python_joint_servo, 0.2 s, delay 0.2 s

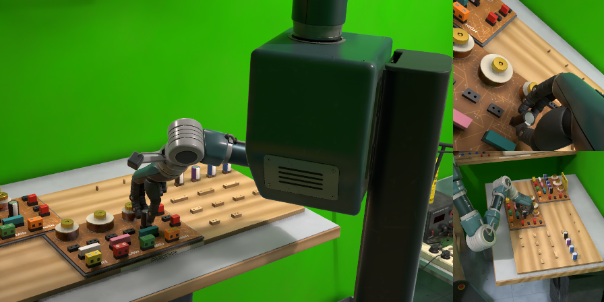R joints -1 39 -20 126 3 -89 65, 430 -233 55, 2 2 -100, 86 -52 1, 13, tips 15 32 124, 24 60 125, 5 60 125, -10 43 56, -22 41 51. Torso joints 786. Base. Camera -150 931 705, 31 -88 -36, -94 -35 4
arm.servo_j([-0.024, 0.682, -0.344, 2.207, 0.060, -1.550, 1.127])
arm.gripper.move(0.013)
arm.move_thumb(0.015, 0.032, 0.124)
arm.move_index(0.024, 0.060, 0.125)
arm.move_middle(0.005, 0.060, 0.125)
arm.move_ring(-0.010, 0.043, 0.056)
arm.move_little(-0.022, 0.041, 0.051)
torso.move(0.786)
base.move(0.000, 0.000, 0.000)

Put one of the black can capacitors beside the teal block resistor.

arm.servo_j([-0.033, 0.677, -0.351, 2.190, 0.050, -1.531, 1.131])
arm.gripper.move(0.000)
arm.move_thumb(0.017, 0.052, 0.117)
arm.move_index(0.022, 0.049, 0.121)
arm.move_middle(0.005, 0.051, 0.121)
arm.move_little(-0.021, 0.041, 0.051)
